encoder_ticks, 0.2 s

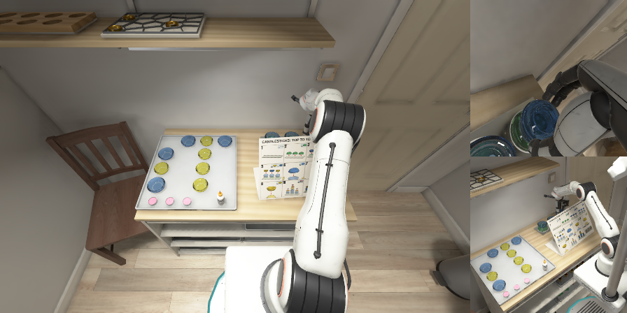R joints 15 53 68 -55 45 63, 801 -281 99, 0 -1 -100, 50 -87 0, 76, tips 22 15 177, 34 112 178, 9 113 178, -14 60 80, -31 59 73. Torso joints 586. Base. Head 0 50. Camera 20 155 828, 64 0 -77, 0 -100 0
2218,2647,2827,1424,2563,2762,76,22,15,177,34,112,178,9,113,178,-14,60,80,-31,59,73,586,0,0,2048,2047,2622

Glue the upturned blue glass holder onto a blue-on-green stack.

2219,2645,2832,1423,2561,2764,61,22,29,176,33,106,177,9,106,177,-15,60,79,-30,59,73,586,0,0,2048,2047,2622
